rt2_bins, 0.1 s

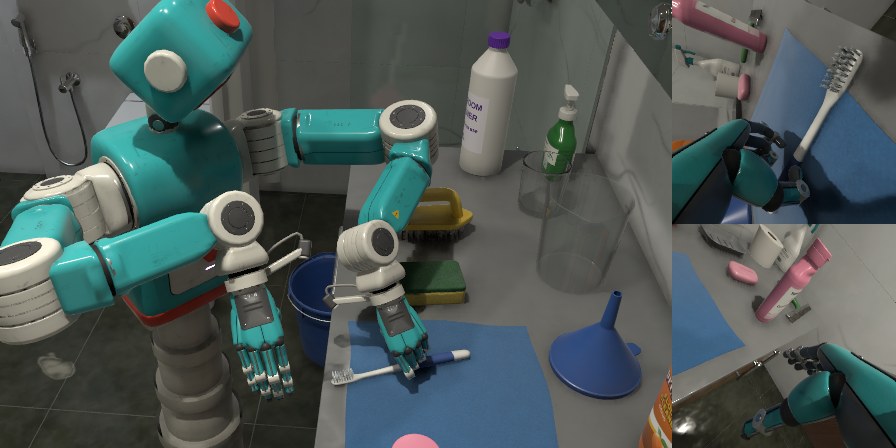R 369 -57 113, 9 15 -99, 89 -46 1, 63, tips 10 -8 81, 14 69 82, 3 70 83, -8 70 80, -19 69 68. L 396 119 11, 12 26 -96, -90 43 0, 13, tips 11 -15 72, 11 -47 73, 4 -29 49, -7 -26 44, -14 -26 39. Camera 789 -336 654, -62 53 -58, 65 76 1

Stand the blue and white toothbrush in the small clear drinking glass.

0 128 128 128 128 128 128 0 128 128 128 128 128 128 128 128 128 128 128 128 128 128 128 128 128 127 128 128 128 202 128 128 128 128 128 128 128 128 128 128 128 128 128 128 128
